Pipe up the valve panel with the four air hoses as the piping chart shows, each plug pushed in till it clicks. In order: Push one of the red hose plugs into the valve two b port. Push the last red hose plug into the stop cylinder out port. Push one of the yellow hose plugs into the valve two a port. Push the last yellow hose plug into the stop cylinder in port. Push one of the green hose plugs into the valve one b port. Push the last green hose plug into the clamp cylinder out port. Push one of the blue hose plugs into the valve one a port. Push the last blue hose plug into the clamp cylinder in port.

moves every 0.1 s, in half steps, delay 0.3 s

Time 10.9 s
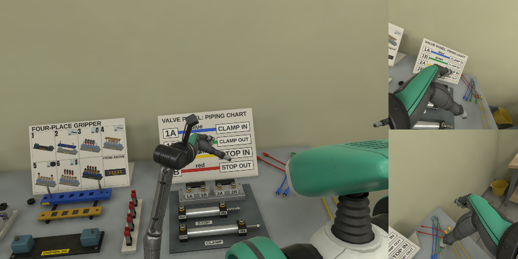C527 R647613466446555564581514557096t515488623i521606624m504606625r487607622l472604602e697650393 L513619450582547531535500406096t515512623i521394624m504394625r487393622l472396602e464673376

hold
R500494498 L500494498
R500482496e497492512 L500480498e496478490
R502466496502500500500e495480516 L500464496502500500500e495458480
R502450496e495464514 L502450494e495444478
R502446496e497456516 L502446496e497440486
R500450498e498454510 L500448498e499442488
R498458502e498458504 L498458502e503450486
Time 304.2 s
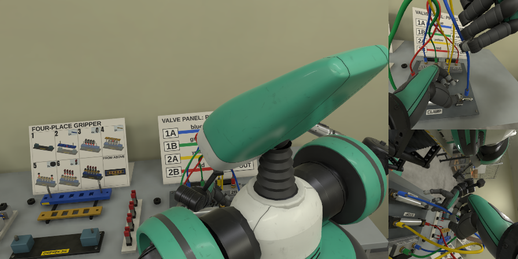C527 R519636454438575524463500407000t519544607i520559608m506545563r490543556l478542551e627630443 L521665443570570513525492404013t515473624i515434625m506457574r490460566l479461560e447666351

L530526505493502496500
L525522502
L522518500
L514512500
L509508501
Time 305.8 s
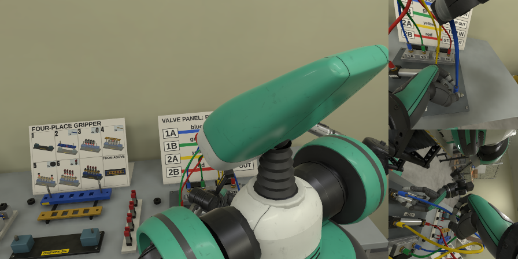C527 R519636454438575524463500407000t519544607i520559608m506545563r490543556l478542551e627630443 L532674445574567505523481404008t515469624i516436625m506457574r490460566l479461560e454669355

Lt500499500i500501500
Lt500493498i501506498m500500499r500500499l500500499
Lt501487495i502512495m500500497r500500497l500500497
Lt501483493i502516494
Lm500500497r500500497l501500497
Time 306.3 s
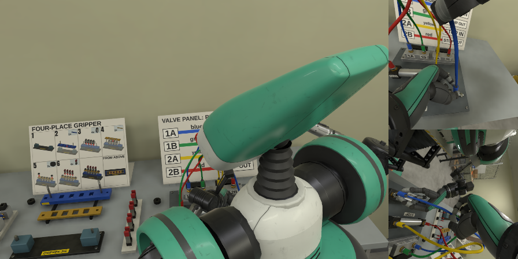C527 R519636454438575524463500407000t519544607i520559608m506545563r490543556l478542551e627630443 L532674445574567505523481404003t515466625i516438626m506457574r490460566l479461560e454669355

Lt502484494m500500497r500500497l501499498
Lm500500497r500500497l501499498
Lm500500497r500500497l500500498
L500500500502500501500
R496504499 L497504501508500510500m500500497r500500497l500500498
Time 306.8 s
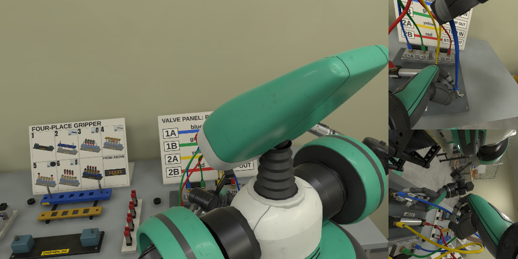C527 R519636454438575524463500407000t519544607i520559608m506545563r490543556l478542551e627630443 L532674445574567505523481404001t515464624i516440625m506456569r490460561l479460555e454669355

R491510499 L494508498517500518500
R489514498 L492510497522500521500m500500497l500499498
R489514498 L492512495520500520500m500500497r499499498
R494514498 L496514495513500513500e492500490
R498514499 L499514497e494498494
Lt501485495m500499499r500498499l500499499
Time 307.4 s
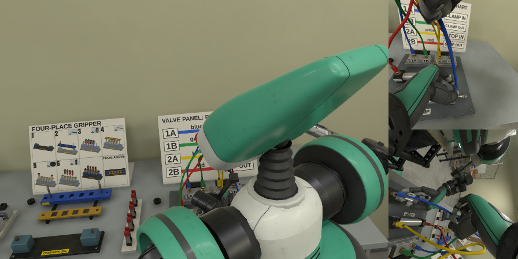C527 R517638454438575524463500407000t519544607i520559608m506545563r490543556l478542551e626632443 L530676445565575513524496403001t515464624i516440625m506456565r491460558l479460552e453670352

R500502500 L500502500
R500500500
hold
hold
hold
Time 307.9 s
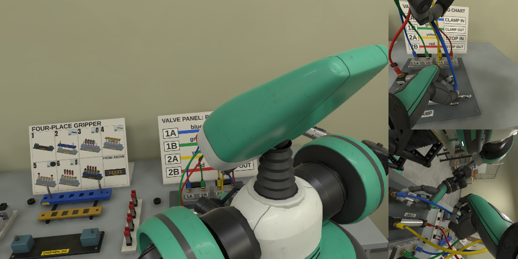C527 R516641454438575524464500407000t519544607i520559608m506545563r490543556l478542551e626632443 L529679445562577516524501403001t515464624i516439625m506455563r490458556l478458551e452669351

hold
hold
R500498500 L500498500502500508500
R500496500 L503496499503500514500
L503496499503500509500
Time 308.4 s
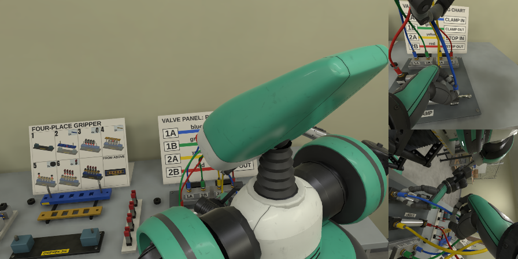C527 R516641454438575524463500407000t519544607i520559608m506545563r490543556l478542551e626632443 L529679445562577516524500403001t515464624i516439625m506455563r490457556l478458551e452669351

hold
R498504499 L498504499
R498508499 L499508497
R500510500 L501512498
R500508500 L500512500
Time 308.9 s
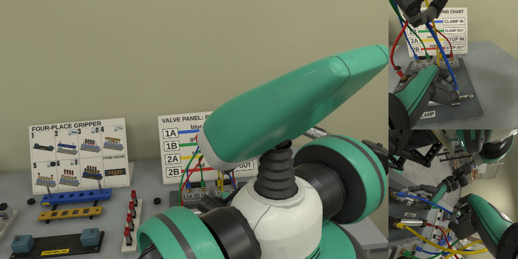C527 R516640454438575524463500407000t519544607i520559608m506545563r490543556l478542551e626632443 L529678445557580518524504403001t515464624i516439625m506455563r490457556l478458551e453669352

hold
R500502500
hold
hold
R502490501 L500494500
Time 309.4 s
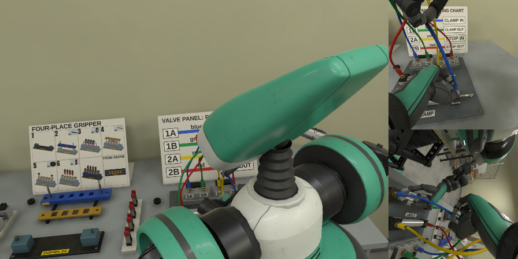C527 R516642454438575524463500407000t519544607i520559608m506545563r490543556l478542551e626632443 L529680445558580518524504403001t516464624i516439625m506455563r490457556l478458551e453670351

R503484499 L500486500501500503500
R500486500 L502486501500500512500
R498494499 L503492499500500519500
L503496499499500516500
R498500499 L503500499
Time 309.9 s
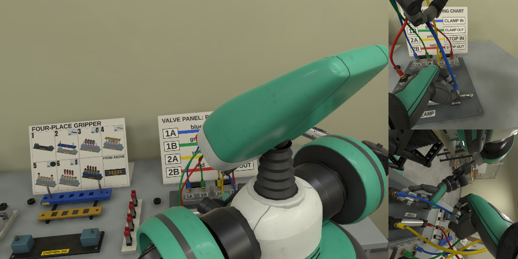C527 R516641454438575524464500407000t519544607i520559608m506545563r490543556l478542551e626632443 L529679445556581518524504403001t516464624i516439625m506455563r490457556l478458551e453669353

R498504499 L500504500
R500508500 L500508500
R500508500 L500510500
R500508500 L500510500
L500506500
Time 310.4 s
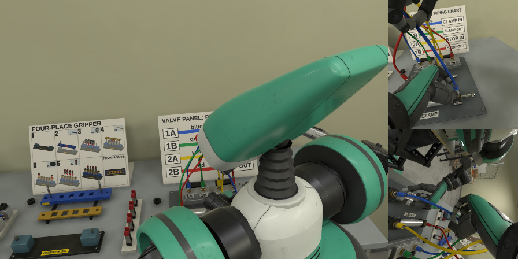C527 R516641454438575524463500407000t519544607i520559608m506545563r490543556l478542551e625632443 L529679445549586517524506403001t516463624i516439625m506455563r490457556l478458551e454669356

L500504500
hold
Lt500486495i503516494
hold
hold
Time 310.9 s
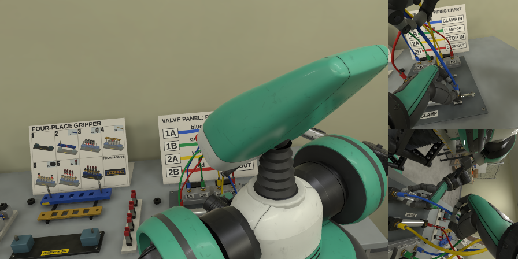C527 R516642454438575524463500407000t519544606i520559608m506545563r490543556l478542551e626633443 L529680445549585518524506403001t516463624i516439625m506455563r490457556l478458551e454669355

R500500500
hold
R500496500 L500498500
R500486500 L500490500
R500484500 L500486500501500503500
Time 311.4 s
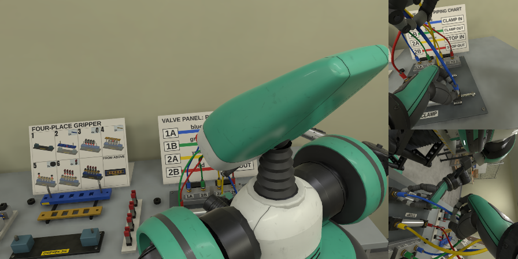C527 R516642454438575524463500407000t519544606i520559608m506545563r490543556l478542551e626633443 L529680445549585518524506403001t516463624i516440625m506455563r490457556l478458551e454669355

R498490499 L501490498501500510500
R498496496 L502496497500500512500
hold
R500502500 L500502500
R500508500 L500508500
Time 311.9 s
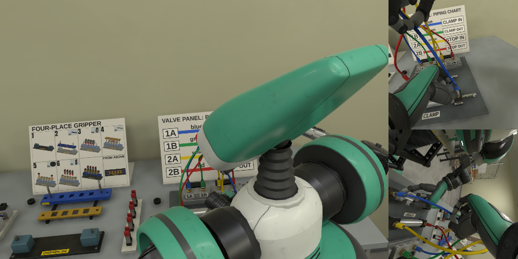C527 R516640454438575524463500407000t519544607i520559608m506545563r490543556l478542551e625632443 L529678444545588517524507403001t515463624i516440625m506455563r490457556l478458551e455669357

R500510500 L498512499
R500510500 L498512499
R500506500 L498508499
L500504500
hold
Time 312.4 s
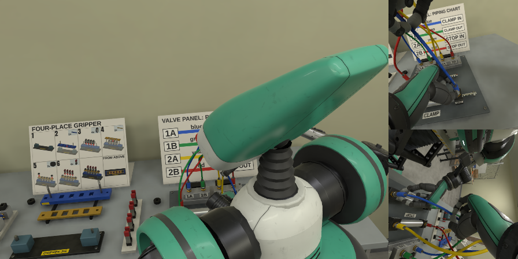C527 R516642454438575524464500407000t519544607i520559608m506545563r490543556l478542551e625633443 L529680444544588517523507403001t515463624i516440625m506455563r490457556l478458551e455669356

hold
Rt500510493i501490494 L503502499t502484494i503518493
R503500499t500511493i501489494 L504502501t502483494
R503502499 L507504500
L506506499i502519493
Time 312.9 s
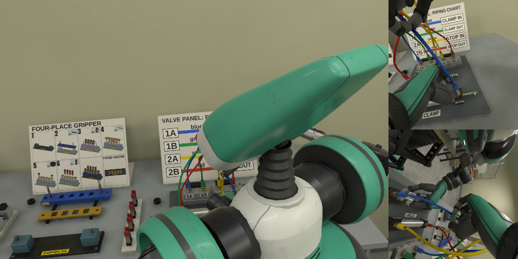C527 R516643454438575524463500407000t519544606i520559608m506545563r490543556l478542551e626633443 L529681444544588517524507403001t515463624i516440625m506455563r490457556l478458551e455669356

R501502498 L504508498
R500504500 L504512498e496498499
R500504500 L504514498
R500504500 L501516498
R500504500 L501516498
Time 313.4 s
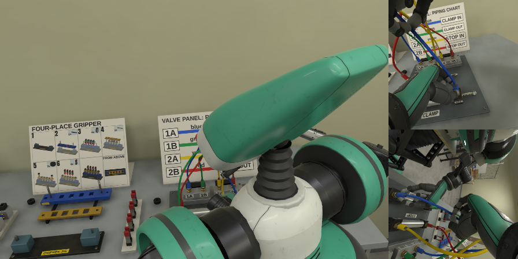C527 R516643454438575524463500407000t519544606i519559608m506545563r490543556l478542551e626633442 L530681444544588518524508403000t514463623i515439625m506455562r490457556l478458551e455669356

R500504500 L503518499
L504518498
R502502501
L503516499
hold
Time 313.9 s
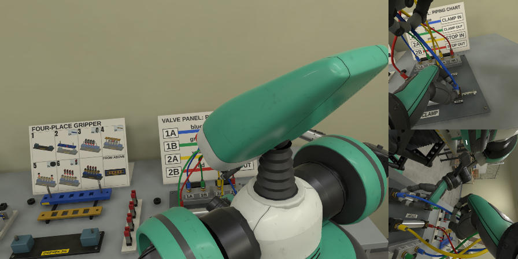C527 R516644453438575524463500407000t519544606i519559608m506545563r490543556l478542551e626633442 L529682444544588518524508403000t515463623i515439625m506455562r490457556l478458551e454669356

hold
hold
hold
R501498503
hold
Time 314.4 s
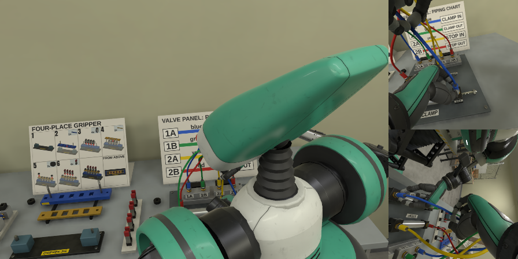C527 R516645453438575524464500407000t519544606i519559608m506545563r490543556l478542551e626633442 L529683444544588518524508403000t515462623i515439625m506455562r490457556l478458551e454669355

R502498501
hold
hold
L500500500500500500500
hold
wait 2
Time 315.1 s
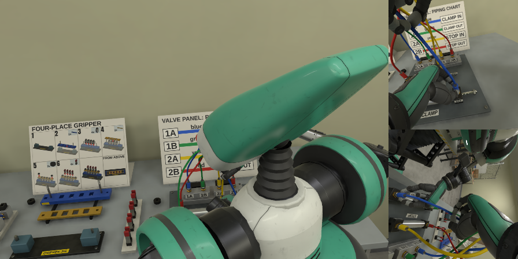C527 R516645454438575524464500407000t519544606i519559608m506545563r490543556l478542551e626633442 L529683444544588518524508403000t515462623i515439625m506455562r490457556l478458551e454669355

hold
L500500500
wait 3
Rt500510493r499500500 Lt502488496i503515495
Rt499503496i500495496m500500502r499499502l500499501 Lt501496499i501505499
Rt498490500i498504499m500499506r500499503l500499503 Lt500501500i500499500
Rt498481500i498511500m500497509r500498508l501497506 Li499499500
Rt498483500i498512500m500499508r500499505l501498507 Lt500502500i500499500
Rt499488500i499508500m500500506 Lt500502500i500498500
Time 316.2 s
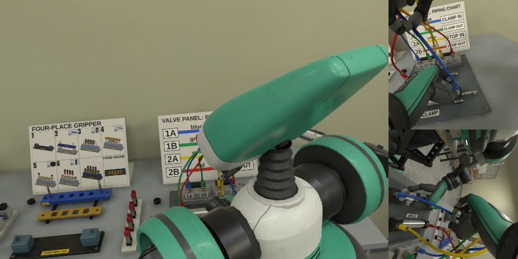C527 R516645454438575524463500407000t519544606i519559608m506545563r490542556l478541551e626633442 L529683444544588518524508403001t515463624i516439625m506455562r490457556l478458551e454669355

Rr500500502 Lt500507500i500495500m500500502r500501501l500501501
R500500500r500500502 Lt500507500i500495499r500503503
Rr500500502 Lt500506501i500497500m500501507r500502506l500501504
Rr500500502 Li499500500m500500506l500501503
Lt500502500m500500506r500500503l501501506
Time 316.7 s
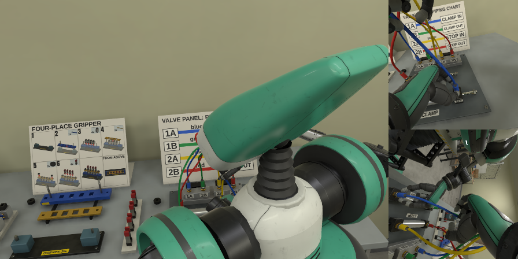C527 R516644454438575524463500407018t517524606i517571607m506543574r490541564l479539559e626633442 L529683444544588518524508403009t515469624i515434625m506455563r490458556l478459551e454669355

Li500501500m500499503r500500502
Lm500500502r500500502l501501504
R504496498 L501500498m500500502r500500502l500500502
R509490497 L501498496499500502500r500500502
R519480493 L493484493m500500502r500500502l500500501
